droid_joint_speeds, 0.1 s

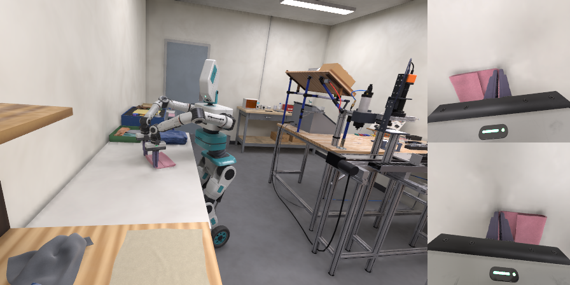R joints 104 17 -125 74 -65 65 138, 541 -119 841, -1 2 -100, -100 1 1, 5. L joints 106 17 -127 76 -64 64 137, 537 121 843, -1 -1 -100, 100 0 -1, 5. Torso joints 330. Base. Camera 953 1465 1455, -52 -80 -29, -85 52 9

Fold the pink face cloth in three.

[0.29, 0.20, -0.06, 0.56, -0.20, -0.23, 0.35, 0.98, 0.32, 0.25, -0.06, 0.64, -0.21, -0.29, 0.35, 0.98, 0.001, 0.000, 0.000, 0.00]
